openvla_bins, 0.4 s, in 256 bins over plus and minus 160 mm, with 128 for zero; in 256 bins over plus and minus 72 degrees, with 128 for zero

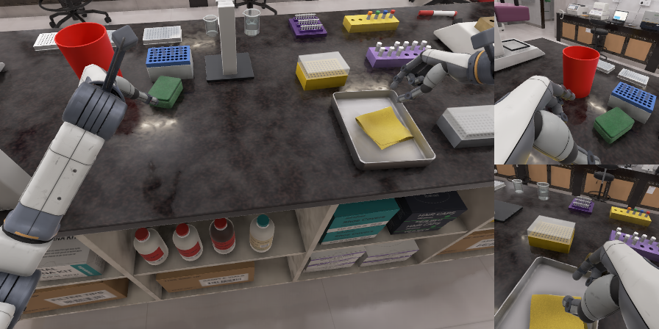R 345 -167 618, -50 47 73, -6 -86 51, 15, tips 15 26 124, 15 68 125, 6 44 74, -10 40 66, -21 40 60. L -237 -155 556, 22 -12 97, 87 48 -14, 63, tips 15 6 124, 15 -100 126, 6 -43 74, -10 -40 66, -22 -39 60. Camera 491, 0 -60 -80

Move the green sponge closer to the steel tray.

128 128 129 128 128 128 39 128 128 128 128 128 128 128 128 128 128 128 128 128 128 128 128 142 147 128 128 128 166 128 128 128 128 128 128 128 128 128 128 128 128 128 128 128
